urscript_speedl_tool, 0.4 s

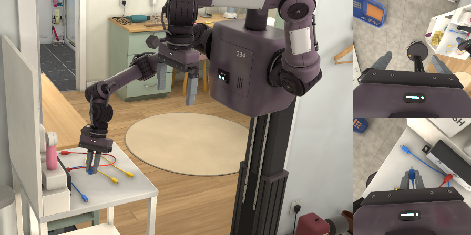R -239 893 1523, -11 94 -33, -95 0 32, 14. L 30 440 1163, 0 100 0, -61 0 79, 110. Base. Camera 968, 3 40 92, 100 -7 0

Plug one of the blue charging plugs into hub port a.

speedl(in_tool([-0.024, 0.100, 0.054, -0.52, -0.01, 1.40]), a=5) # right
rq_move(255) # right
speedl(in_tool([0.001, 0.000, 0.000, 0.00, 0.00, 0.00]), a=5) # left
rq_move(0) # left
set_base([0.000, 0.000, 0.000])
